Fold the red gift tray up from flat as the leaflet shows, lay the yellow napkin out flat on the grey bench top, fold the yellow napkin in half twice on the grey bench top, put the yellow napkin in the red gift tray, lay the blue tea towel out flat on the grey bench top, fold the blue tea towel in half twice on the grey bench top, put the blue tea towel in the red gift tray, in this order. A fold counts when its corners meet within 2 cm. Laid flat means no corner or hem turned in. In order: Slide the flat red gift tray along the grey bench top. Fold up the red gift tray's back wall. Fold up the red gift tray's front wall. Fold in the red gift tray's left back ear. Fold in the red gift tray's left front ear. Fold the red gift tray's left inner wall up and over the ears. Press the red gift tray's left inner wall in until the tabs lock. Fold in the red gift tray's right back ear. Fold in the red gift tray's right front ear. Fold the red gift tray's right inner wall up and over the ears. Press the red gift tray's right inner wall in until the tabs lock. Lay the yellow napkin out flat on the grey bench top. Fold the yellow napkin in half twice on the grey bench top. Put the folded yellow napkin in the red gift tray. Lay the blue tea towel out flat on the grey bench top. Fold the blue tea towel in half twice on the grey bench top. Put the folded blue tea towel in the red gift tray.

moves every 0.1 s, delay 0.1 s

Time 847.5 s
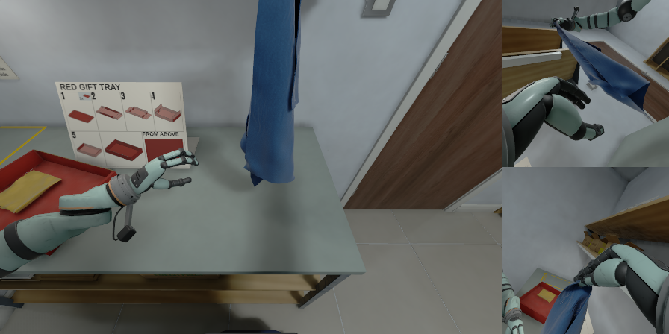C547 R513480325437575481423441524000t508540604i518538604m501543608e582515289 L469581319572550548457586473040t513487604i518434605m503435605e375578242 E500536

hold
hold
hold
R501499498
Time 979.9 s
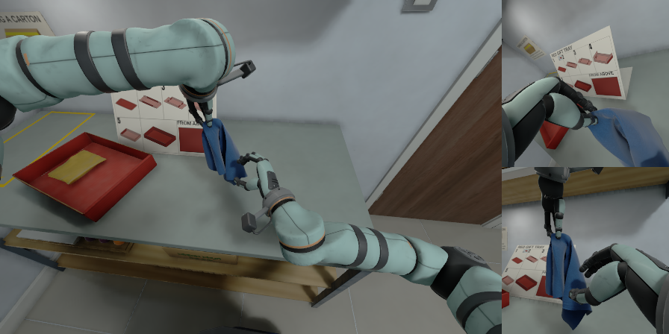C547 R493584322430548554521442579031t512518604i518561605m503561606e591595269 L476564346508599511566503425000t512471606i519458605m502459606e417524299 E508536

R499495497512495489500
R499496496512495488500
R500495496512495488500
R500494497512495489500e509481507
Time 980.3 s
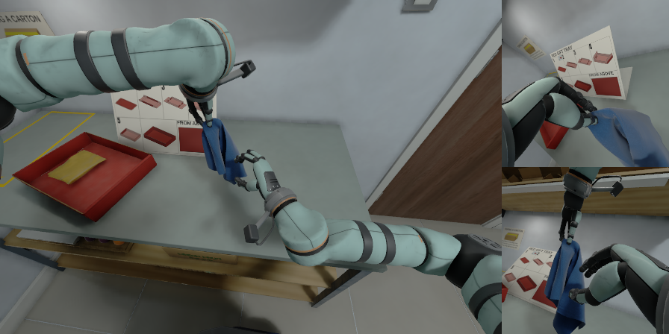C547 R493583321435550557506428569031t512518604i518561605m503561606e594589271 L476563345508599511566503425000t512471606i519458605m502459606e417524299 E508536

R499495497513495489500
R499495496513495489500
R499495496512495489500
R499495496512495489500e507480505
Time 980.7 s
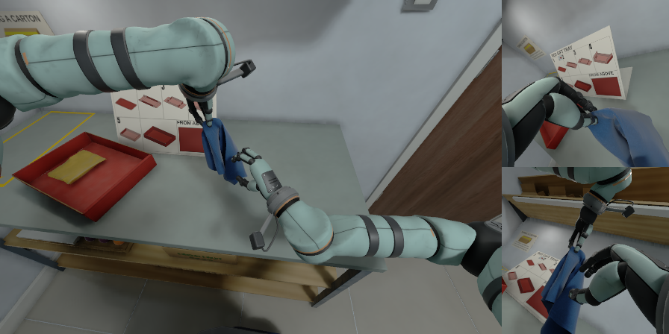C547 R493581320439549563486416552031t512518604i518561605m503561606e598581274 L476563345508599511566503425000t512471606i519458605m502459606e417524298 E508536

R500495496512495489500
R500495497512495489500
R499497497511495488500
R498499498511495487500
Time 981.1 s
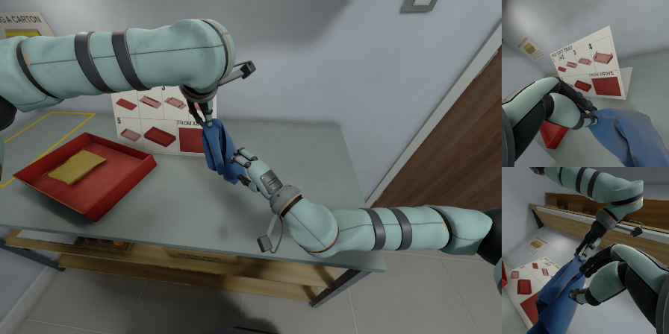C547 R493580319443547567467412534031t512518604i518561605m503561606e600573276 L476564346508599511566503425000t512471606i519458605m502459606e417524299 E508536

R497499498510496486500
R496499499510496486500e499476508
R496499499510496486500
R497500498509496486500
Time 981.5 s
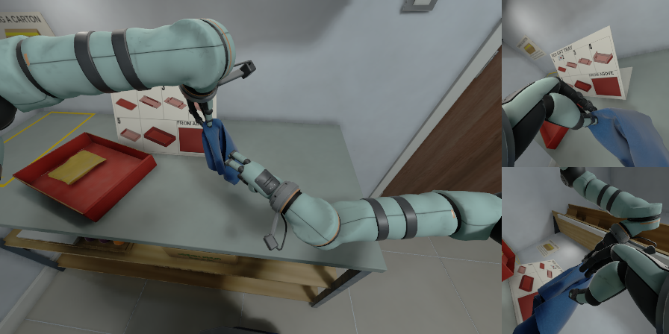C547 R492581319449548571447417518031t512518604i518561605m503561606e600563279 L476564346508599511566503425000t512471606i519458605m502459606e417524299 E508536

R497500498509496486500
R497500498510496486500
R496500498510497486500
R496500499509497486500e492475506
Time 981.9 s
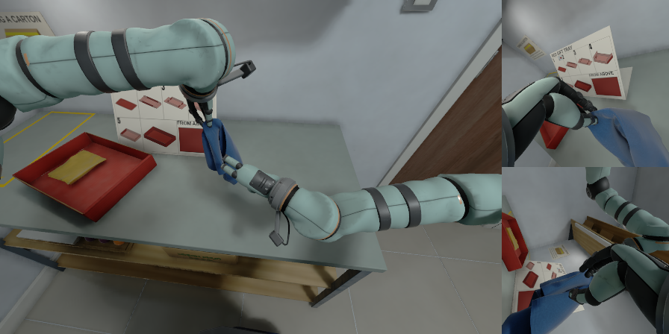C547 R491581319454547575432427504031t512518604i518561605m503561606e599557280 L476564346508599511566503425000t512471606i519458605m502459606e417524299 E508536

R496501499509496486500
R497500498509496486500
R497500498509496486500
R497500498510496486500
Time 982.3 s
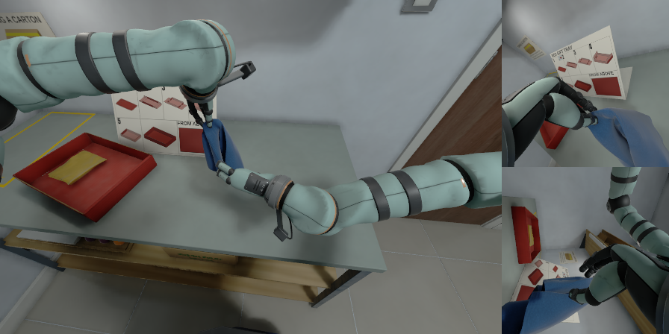C547 R489582320460545580417446489031t512518604i518561605m503561606e595545283 L476564346508599511566503425000t512471606i519458605m502459606e417524299 E508536

R497500498510497485500
R497501499509497485500e486474503
R497500499509496486500
R497500498510496486500
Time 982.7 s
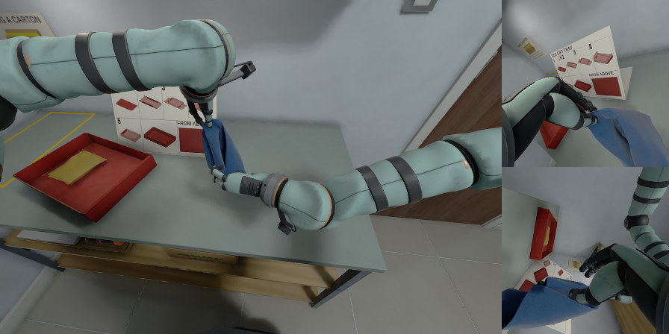C547 R488583320465540585408468477031t512518604i518561605m503561606e590534284 L476564346508599511566503425000t512471606i519458605m502459606e417524299 E508536

R497500498510496486500
R497500499509497486500e482475500
R497501499509497486500
R497501500509497487500
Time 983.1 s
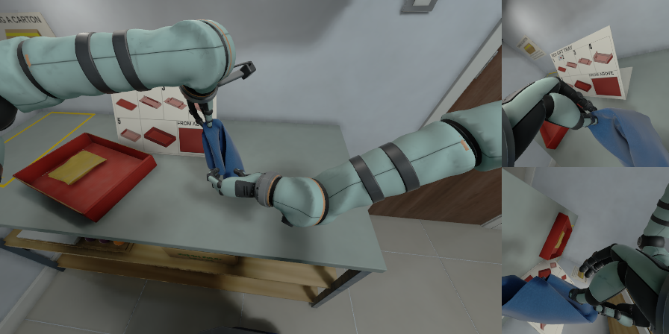C547 R487584320468534588405492469031t512518604i518561605m503561606e582524284 L476564346508599511566503425000t512471606i519458605m502459606e417524299 E508536

R495503506505498492500
R494504512
R497503509
R500500503500500500500
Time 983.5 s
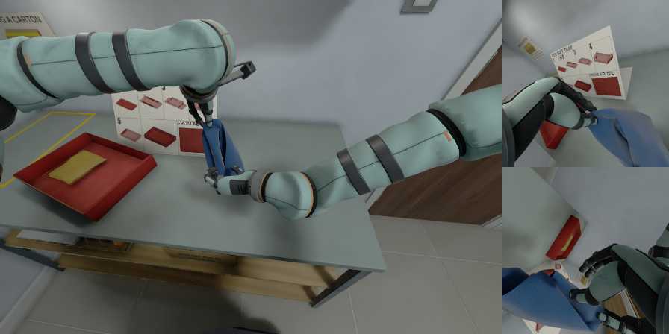C547 R485586324469533589406501467031t512518604i518561605m503561606e578523285 L476564346508599511566503425000t512471606i519458605m502459606e417524299 E508536

hold
hold
hold
hold
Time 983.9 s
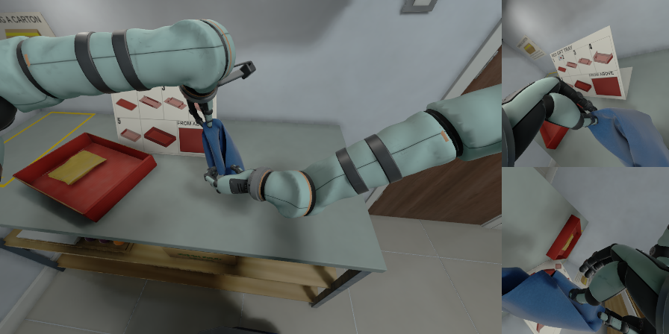C547 R485586324469533589406501467031t512518604i518561605m503561606e578523285 L476564346508599511566503425000t512471606i519458605m502459606e417524299 E508536

hold
hold
hold
hold
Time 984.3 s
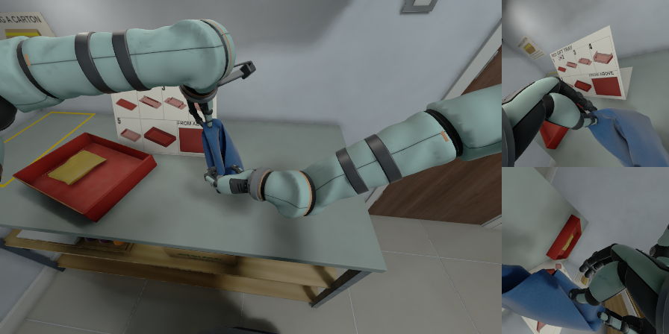C547 R485586324469533589406501467031t512518604i518561605m503561606e578523285 L476564346508599511566503425000t512471606i519458605m502459606e417524299 E508536

hold
hold
hold
hold
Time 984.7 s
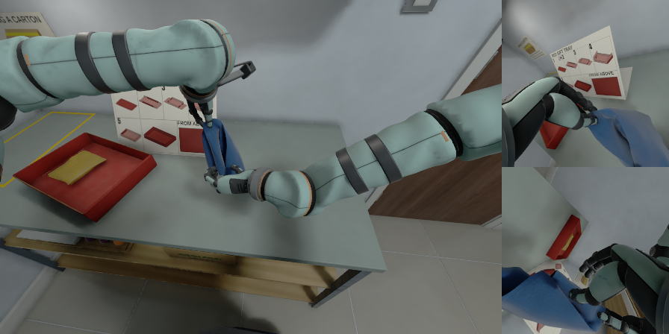C547 R485586324469533589406501467031t512518604i518561605m503561606e578523285 L476564346508599511566503425000t512471606i519458605m502459606e417524299 E508536

hold
hold
hold
hold
